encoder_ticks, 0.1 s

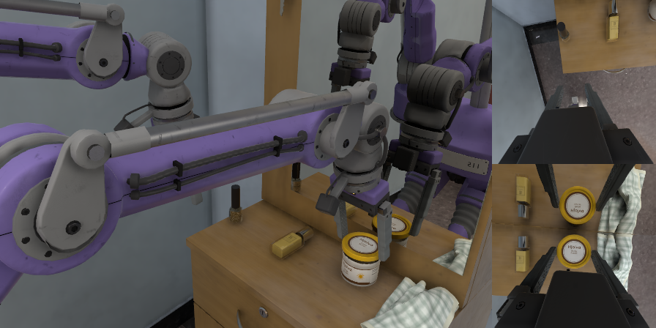R joints 1 39 85 0 63 0, 665 -190 75, 27 -1 -96, -1 -100 0, 71. L joints -13 14 90 -4 72 14, 495 62 130, 13 0 -99, 0 -100 0, 43. Torso joints 180. Camera 89 -519 546, 61 65 -46, 73 -68 1
2061,2490,3012,2050,2770,2043,71,1896,2205,3076,1997,2871,2208,43,180

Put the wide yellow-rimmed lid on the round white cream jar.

2060,2491,3033,2048,2769,2044,61,1896,2205,3076,1997,2871,2208,43,180
